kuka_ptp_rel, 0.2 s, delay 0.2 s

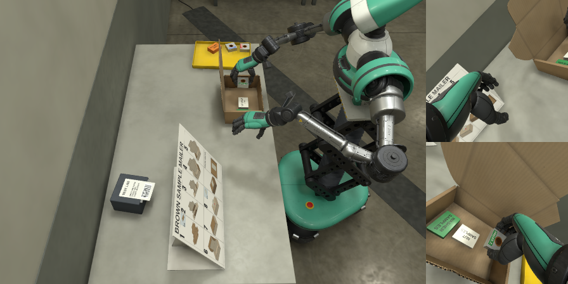R joints 43 36 -46 119 25 -93 53, 485 -107 93, 0 -1 -100, 100 -1 0, 43, tips 16 17 124, 21 76 125, 4 76 125, -13 75 122, -28 85 110. L joints 35 79 -28 124 66 -53 24, 489 262 175, 18 -7 -98, -92 34 -19, 69, tips 14 -5 124, 21 -89 125, 4 -89 125, -12 -90 122, -28 -91 108. Torso joints 291. Base. Camera 618 1160 1208, 0 -63 -77, -100 0 0

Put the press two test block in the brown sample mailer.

R: PTP_REL {A1 -1.43, A2 0.06, A3 -0.80, A4 -1.39, A5 -1.50, A6 2.44, A7 0.35}
R: GRIP(28.5)
L: GRIP(69.7)
